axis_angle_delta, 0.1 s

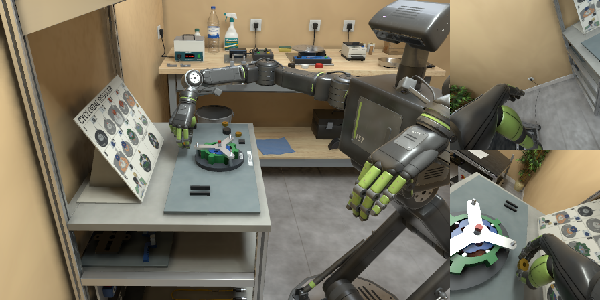R 526 -408 62, -1 -1 -100, 60 80 -2, 18, tips 15 29 124, 24 61 126, 6 63 125, -10 42 56, -22 42 51. L 351 305 261, -1 0 -100, -100 -1 1, 96, tips 15 12 123, 21 -106 124, 4 -106 125, -13 -107 122, -28 -104 102. Base. Camera 781 691 618, -30 -83 -46, -94 34 1

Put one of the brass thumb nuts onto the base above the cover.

right position: -0.6 1.1 2.9; rotation: 0.00 0.00 1.00 9.4; gripper: 0.3; thumb: 0.2 1.3 -0.4; index: -0.1 -0.8 -0.3; middle: 0.0 -0.7 -0.3; ring: 0.0 0.0 0.0; little: 0.0 0.0 0.0
left position: 0.0 0.0 0.0; rotation: -1.00 0.08 -0.05 0.1
base: 0.0 0.0 0.0
